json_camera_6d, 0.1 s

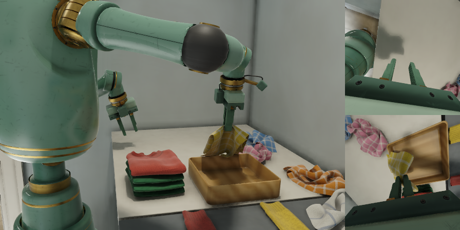R 165 32 939, -3 92 39, 11 40 -91, 8. L -168 60 1228, 26 88 38, 93 -34 14, 36. Base. Camera 1222, 1 -97 -24
{"right": {"position": [0.165, 0.032, 0.939], "rotation": [0.994, -0.019, 0.108, 0.107, 0.395, -0.912], "gripper": 0.008}, "left": {"position": [-0.168, 0.060, 1.228], "rotation": [-0.256, -0.320, 0.912, 0.930, -0.338, 0.143], "gripper": 0.036}, "base": [0.000, 0.000, 0.000]}

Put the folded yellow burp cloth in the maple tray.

{"right": {"position": [0.168, 0.047, 0.931], "rotation": [0.987, -0.032, 0.159, 0.158, 0.408, -0.899], "gripper": 0.004}, "left": {"position": [-0.168, 0.060, 1.228], "rotation": [-0.256, -0.321, 0.912, 0.930, -0.338, 0.143], "gripper": 0.036}, "base": [0.000, 0.000, 0.000]}
